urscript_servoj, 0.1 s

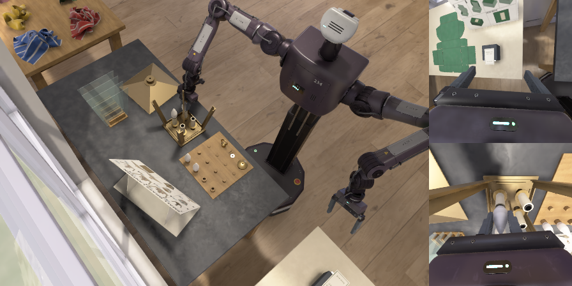R joints 44 95 -88 101 -35 -7 99, 332 -510 142, 20 -2 -98, 9 100 0, 31. L joints -3 120 -6 126 -54 -7 110, 450 424 398, 41 22 -88, -27 -90 -35, 110. Torso joints 944. Base. Camera 1126 220 1725, -40 -26 -88, -64 77 7
servoj([0.7721, 1.6503, -1.5347, 1.7664, -0.6107, -0.1154, 1.7259]) # right
rq_move(183) # right
servoj([-0.0529, 2.0858, -0.0987, 2.1911, -0.9493, -0.1290, 1.9213]) # left
rq_move(0) # left
set_torso([0.944])
set_base([0.000, 0.000, 0.0000])

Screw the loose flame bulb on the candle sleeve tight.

servoj([0.7749, 1.6370, -1.5257, 1.7754, -0.6446, -0.1672, 1.9634]) # right
rq_move(148) # right
servoj([-0.0511, 2.0859, -0.0997, 2.1923, -0.9497, -0.1291, 1.9216]) # left
set_base([0.000, 0.000, -0.0002])
